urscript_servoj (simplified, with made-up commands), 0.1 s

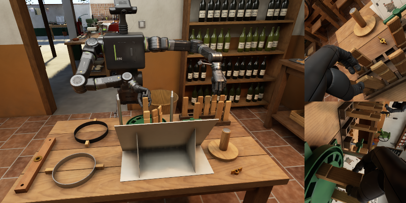R joints 57 15 -92 114 -2 -61 2, 407 123 139, 82 1 -57, -1 100 1, 15, tips 14 25 124, 15 66 125, 7 45 63, -10 44 56, -22 42 51. L joints 116 103 -118 98 86 -50 -4, 378 570 189, -1 0 -100, -100 0 1, 24, tips 15 -27 124, 24 -66 125, 6 -67 125, -10 -40 66, -21 -39 60. Torso joints 297. Base. Camera 1398 84 664, -89 7 -45, 9 100 -2
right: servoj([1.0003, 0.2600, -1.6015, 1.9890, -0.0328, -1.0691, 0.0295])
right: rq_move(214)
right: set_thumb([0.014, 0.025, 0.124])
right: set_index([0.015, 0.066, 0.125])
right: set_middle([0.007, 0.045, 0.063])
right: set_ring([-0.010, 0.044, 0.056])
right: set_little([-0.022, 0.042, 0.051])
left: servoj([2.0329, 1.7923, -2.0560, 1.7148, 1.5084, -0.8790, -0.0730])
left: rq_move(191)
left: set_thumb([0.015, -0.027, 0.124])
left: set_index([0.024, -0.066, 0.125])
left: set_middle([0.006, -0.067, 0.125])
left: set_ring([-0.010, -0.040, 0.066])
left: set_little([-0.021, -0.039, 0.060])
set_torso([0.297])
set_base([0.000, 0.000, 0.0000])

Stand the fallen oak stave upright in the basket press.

right: servoj([1.0018, 0.2621, -1.6001, 1.9906, -0.0285, -1.0679, 0.0286])
right: rq_move(253)
right: set_thumb([0.016, 0.035, 0.122])
right: set_index([0.016, 0.056, 0.123])
right: set_ring([-0.010, 0.044, 0.055])
right: set_little([-0.022, 0.041, 0.051])
left: rq_move(190)
